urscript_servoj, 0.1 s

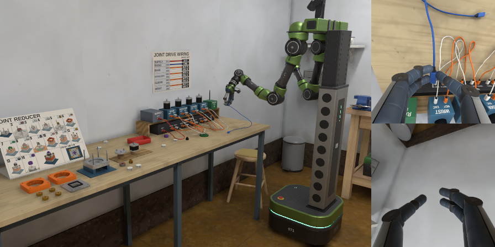R joints 23 3 138 -46 -80 -97, 492 -495 1170, 69 -41 -59, 34 91 -23, 25, tips 0 -21 145, 12 20 146, -12 20 146. L joints 3 13 107 -49 -103 -108, 548 342 994, 14 14 -98, -3 99 13, 6, tips 0 13 144, 12 -9 146, -12 -11 146. Torso joints 678. Base. Camera -916 2406 1443, 66 -72 -24, -74 -68 0
servoj([0.3974, 0.0479, 2.4039, -0.8044, -1.3992, -1.6967]) # right
rq_move(205) # right
set_thumb([0.000, -0.021, 0.145]) # right
set_index([0.012, 0.020, 0.146]) # right
set_middle([-0.012, 0.020, 0.146]) # right
servoj([0.0482, 0.2307, 1.8709, -0.8579, -1.8015, -1.8876]) # left
rq_move(243) # left
set_thumb([0.000, 0.013, 0.144]) # left
set_index([0.012, -0.009, 0.146]) # left
set_middle([-0.012, -0.011, 0.146]) # left
set_torso([0.678])
set_base([0.000, 0.000, 0.0000])

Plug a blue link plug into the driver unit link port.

rq_move(206) # right
set_index([0.012, 0.020, 0.147]) # right
servoj([0.0314, 0.3030, 1.6551, -0.8002, -1.7375, -1.8148]) # left
rq_move(255) # left
set_thumb([0.000, 0.001, 0.139]) # left
set_index([0.012, 0.001, 0.142]) # left
set_middle([-0.012, 0.000, 0.142]) # left
